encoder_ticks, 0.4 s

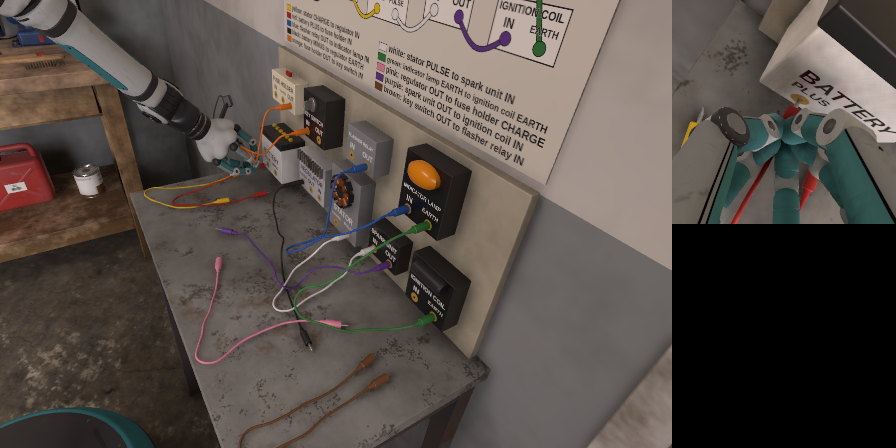R joints -12 31 108 89 -19 39, 731 59 57, 68 -19 -71, -47 -86 -22, 6, tips 0 -11 146, 8 -3 144, 7 9 146, -5 10 145, -9 -4 146. Torso joints 563. Base. Camera 216 -711 553, 59 55 -59, 71 -71 5
1912,2396,3277,3065,1831,2491,6,0,-11,146,8,-3,144,7,9,146,-5,10,145,-9,-4,146,563,0,0,2048

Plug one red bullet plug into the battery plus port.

1914,2402,3267,3072,1833,2482,0,0,-3,141,0,0,139,0,0,139,0,1,140,0,0,140,563,0,0,2048
